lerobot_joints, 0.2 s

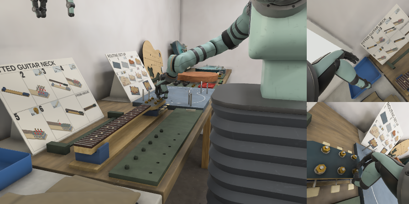R joints 30 65 -56 106 48 -84 120, 441 -369 48, 0 0 -100, 80 -60 0, 4, tips 12 27 91, 16 48 92, 6 38 52. L joints 78 75 -54 110 101 -94 82, 501 254 389, 0 0 -100, -100 0 0, 70, tips 12 2 105, 18 -80 105, 3 -81 105. Torso joints 384. Base. Camera 77 774 329, 32 -92 -24, -94 -33 0
{"right_j1.pos": 30.4, "right_j2.pos": 65.5, "right_j3.pos": -56.5, "right_j4.pos": 105.5, "right_j5.pos": 47.6, "right_j6.pos": -83.6, "right_j7.pos": 119.6, "right_grip.pos": 5, "right_thumb_x.pos": 11.5, "right_thumb_y.pos": 26.8, "right_thumb_z.pos": 90.6, "right_index_x.pos": 15.8, "right_index_y.pos": 48.2, "right_index_z.pos": 92.4, "right_middle_x.pos": 5.7, "right_middle_y.pos": 38.1, "right_middle_z.pos": 52.3, "left_j1.pos": 77.7, "left_j2.pos": 75.5, "left_j3.pos": -54.2, "left_j4.pos": 109.9, "left_j5.pos": 101.5, "left_j6.pos": -94.5, "left_j7.pos": 81.8, "left_grip.pos": 87, "left_thumb_x.pos": 12.2, "left_thumb_y.pos": 2.0, "left_thumb_z.pos": 104.7, "left_index_x.pos": 17.5, "left_index_y.pos": -80.2, "left_index_z.pos": 105.3, "left_middle_x.pos": 3.4, "left_middle_y.pos": -80.6, "left_middle_z.pos": 105.4, "t1.pos": 383.6, "forward.pos": 0.0, "left.pos": 0.0, "turn_left.pos": 0.0}

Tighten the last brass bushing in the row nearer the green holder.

{"right_j1.pos": 30.4, "right_j2.pos": 65.2, "right_j3.pos": -56.6, "right_j4.pos": 105.3, "right_j5.pos": 47.5, "right_j6.pos": -83.7, "right_j7.pos": 119.8, "right_grip.pos": 0, "right_thumb_x.pos": 15.6, "right_thumb_y.pos": 34.8, "right_thumb_z.pos": 86.6, "right_index_x.pos": 16.8, "right_index_y.pos": 40.2, "right_index_z.pos": 87.4, "right_middle_x.pos": 5.8, "right_middle_y.pos": 38.1, "right_middle_z.pos": 52.2, "left_j1.pos": 77.7, "left_j2.pos": 75.4, "left_j3.pos": -54.2, "left_j4.pos": 109.9, "left_j5.pos": 101.5, "left_j6.pos": -94.5, "left_j7.pos": 81.8, "left_grip.pos": 87, "left_thumb_x.pos": 12.3, "left_thumb_y.pos": 2.0, "left_thumb_z.pos": 104.8, "left_index_x.pos": 17.5, "left_index_y.pos": -80.3, "left_index_z.pos": 105.3, "left_middle_x.pos": 3.4, "left_middle_y.pos": -80.8, "left_middle_z.pos": 105.4, "t1.pos": 383.5, "forward.pos": 0.0, "left.pos": 0.0, "turn_left.pos": 0.0}
